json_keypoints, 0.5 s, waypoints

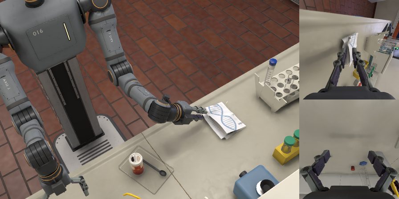R 642 -218 1016, 27 0 -96, 0 100 0, 106. L 571 350 959, 2 77 -64, -2 64 77, 18. Camera 1173 -160 2029, -56 28 -78, 53 84 -8
{"right": {"points": [609.7, -218.0, 1131.4, 642.3, -281.2, 1016.1, 642.4, -155.3, 1015.8]}, "left": {"points": [568.4, 257.7, 1036.5, 570.8, 361.8, 973.8, 571.6, 337.3, 944.7]}}

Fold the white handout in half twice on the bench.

{"right": {"points": [609.5, -216.7, 1131.8, 642.1, -280.3, 1016.6, 642.2, -154.3, 1016.0]}, "left": {"points": [532.9, 350.7, 1076.1, 555.2, 393.6, 965.1, 556.0, 361.8, 957.8]}}
